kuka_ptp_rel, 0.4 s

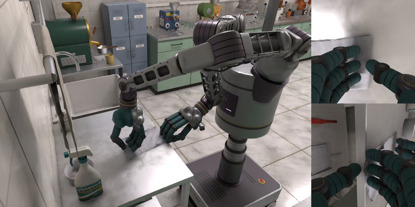R joints -37 90 -13 133 31 -84 15, 551 -14 864, 84 0 -55, 55 1 84, 13, tips 0 -20 231, 37 19 234, 0 22 234, -37 22 234. L joints 10 76 37 78 -77 58 -118, 795 -14 907, 9 1 -100, 99 7 9, 10, tips 0 21 232, 37 -18 234, 0 -18 235, -37 -17 235. Torso joints 257. Camera 1034 856 1695, -36 -78 -52, -91 42 0

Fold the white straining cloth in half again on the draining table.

R: PTP_REL {A1 0.24, A2 -2.97, A3 -0.19, A4 1.21, A5 -1.35, A6 3.85, A7 -1.21}
R: GRIP(8.7)
R: SET_thumb({thumb_x 0.0, thumb_y 2.6, thumb_z -0.8})
R: SET_index({index_x 0.0, index_y -1.5, index_z 0.2})
R: SET_ring({ring_x 0.0, ring_y -1.3, ring_z 0.2})
L: GRIP(9.8)
